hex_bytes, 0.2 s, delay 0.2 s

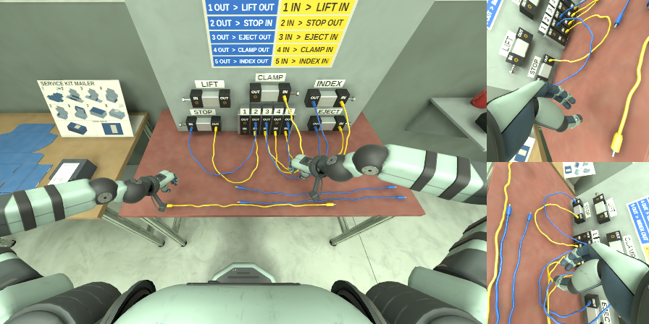R 197 542 340, 16 97 17, -68 -2 74, 21, tips 13 23 104, 20 56 106, 5 56 105, -8 34 56. L -290 627 332, -12 99 12, -40 6 -91, 21, tips 13 -22 104, 20 -56 105, 5 -56 106, -8 -34 55. Base. Head 0 54. Camera 1548, 0 81 59, 100 0 0

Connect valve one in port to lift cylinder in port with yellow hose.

78D6FD89F81E83994ABDE8008008008008008008008008008008008007FB8687F77E780174BBD4800800800800800800800800800800800800800800800800800
